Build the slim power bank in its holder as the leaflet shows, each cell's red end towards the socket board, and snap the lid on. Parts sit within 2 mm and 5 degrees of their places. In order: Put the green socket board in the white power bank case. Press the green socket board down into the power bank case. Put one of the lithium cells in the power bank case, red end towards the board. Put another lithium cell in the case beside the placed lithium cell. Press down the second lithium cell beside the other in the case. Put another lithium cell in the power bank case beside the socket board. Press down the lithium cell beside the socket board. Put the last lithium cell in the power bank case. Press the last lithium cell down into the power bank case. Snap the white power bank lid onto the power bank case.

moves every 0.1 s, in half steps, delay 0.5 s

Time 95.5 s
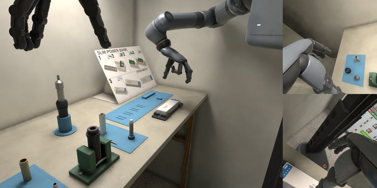C519 R541548446499600500585500447096t517489622i529603624m506605624r487540567e594483493 L471505330500600500599500515096t517513622i529394623m506393625r482393621e550462262

hold
hold
hold
hold
hold
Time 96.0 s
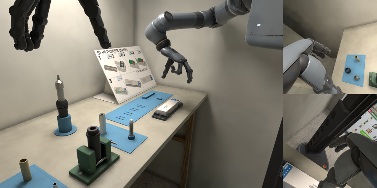C519 R541548446500600500585500447096t517487622i529606623m506607624r487540567e594483493 L471505330500600500599500515096t517513622i529394623m506393625r482393621e550462262

hold
hold
hold
hold
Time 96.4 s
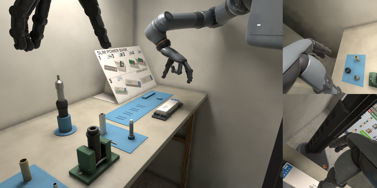C519 R541549446500600500585500447096t517487622i529606623m506607624r487540567e594483493 L471505330500600500599500515096t517513622i529394623m506393625r482393621e550462262

hold
hold
hold
hold
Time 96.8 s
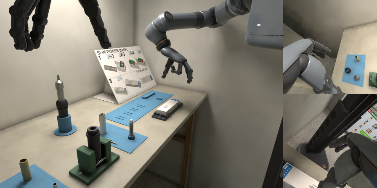C519 R541548446500600500585500447096t517487622i529606623m506607624r487540567e594483493 L471505330500600500599500515096t517513622i529394623m506393625r482393621e550462262

done
